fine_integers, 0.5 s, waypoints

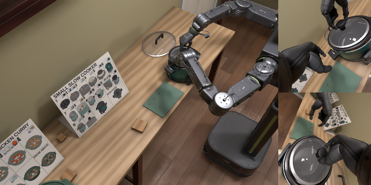R 528 186 210, 0 -1 -100, 49 87 -1, 19, tips 13 18 104, 13 61 105, 5 36 56, -8 34 50, -18 33 45. L 503 331 200, 0 -1 -100, -91 42 0, 22, tips 13 -15 105, 13 -63 105, 5 -36 62, -8 -34 55, -18 -33 50. Base. Camera 31 1332 1399, 36 -49 -80, -81 -59 0
52822,18602,20964,7940,30327,-109,1868,1255,1762,10437,1311,6131,10517,532,3647,5564,-841,3354,4996,-1782,3309,4489,50268,33079,19955,16893,-26431,81,2196,1284,-1510,10451,1256,-6285,10542,541,-3646,6240,-845,-3430,5517,-1819,-3298,5027,0,0,0

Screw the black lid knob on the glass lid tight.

52829,18642,20953,7929,30330,-106,2531,1053,1336,10434,1510,6646,10511,533,3750,5490,-826,3417,4957,-1831,3358,4536,50277,33088,19945,16894,-26434,69,2197,1215,-1497,10453,1255,-6323,10539,541,-3652,6256,-847,-3433,5515,-1802,-3298,5041,-1,-13,2
